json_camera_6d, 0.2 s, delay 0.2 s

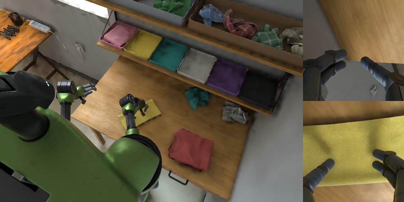R -83 85 1362, -1 50 87, -86 43 -26, 68, tips 0 -43 145, 12 42 147, -12 41 146. L -380 -69 1244, 51 -16 84, -67 54 51, 25, tips 0 21 145, 12 -20 146, -12 -20 146. Base. Camera 2017, 1 -50 -86
{"right": {"position": [-0.083, 0.085, 1.362], "rotation": [0.504, 0.751, -0.428, -0.864, 0.432, -0.259], "gripper": 0.068, "thumb": [0.000, -0.043, 0.145], "index": [0.012, 0.042, 0.147], "middle": [-0.012, 0.041, 0.146]}, "left": {"position": [-0.380, -0.069, 1.244], "rotation": [0.540, 0.825, -0.167, -0.670, 0.541, 0.509], "gripper": 0.025, "thumb": [0.000, 0.021, 0.145], "index": [0.012, -0.020, 0.146], "middle": [-0.012, -0.020, 0.146]}, "base": [0.000, 0.000, 0.000]}

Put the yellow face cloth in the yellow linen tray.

{"right": {"position": [-0.084, 0.090, 1.370], "rotation": [0.504, 0.751, -0.428, -0.864, 0.432, -0.259], "gripper": 0.068, "thumb": [0.000, -0.043, 0.145], "index": [0.012, 0.042, 0.147], "middle": [-0.012, 0.042, 0.146]}, "left": {"position": [-0.380, -0.069, 1.244], "rotation": [0.540, 0.825, -0.167, -0.670, 0.541, 0.508], "gripper": 0.025, "thumb": [0.000, 0.022, 0.145], "index": [0.012, -0.020, 0.146], "middle": [-0.012, -0.020, 0.146]}, "base": [0.000, 0.000, 0.000]}
